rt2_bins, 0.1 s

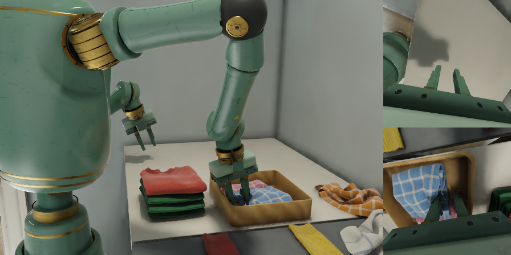R 358 -385 828, 22 -5 -97, -92 31 -23, 30. L 360 92 862, 35 -2 -94, 89 -30 34, 30. Base. Camera -233 -977 1222, 58 78 -24, 81 -59 1

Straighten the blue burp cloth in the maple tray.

0 128 128 128 127 126 128 177 128 128 128 128 128 128 185 128 128 128
